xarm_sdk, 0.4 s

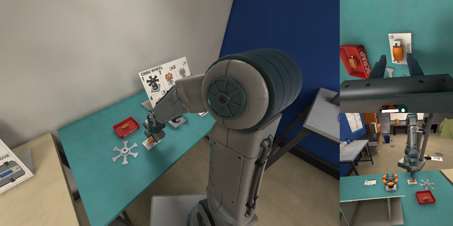R 423 230 64, 27 23 -94, -71 -61 -35, 44. Base. Head -2 43. Camera 6 147 621, 73 -2 -68, -3 -100 0
arm.set_servo_cartesian([422.8, 229.9, 63.9, -159.3, -0.3, -49.7])
arm.set_gripper_position(342)
base.move(0.0, 0.0, 0.0)
head.move(-1.9, 43.0)

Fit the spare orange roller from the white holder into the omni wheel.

arm.set_servo_cartesian([426.5, 233.5, 36.8, -159.6, 0.0, -49.0])
arm.set_gripper_position(272)
head.move(-2.0, 43.0)
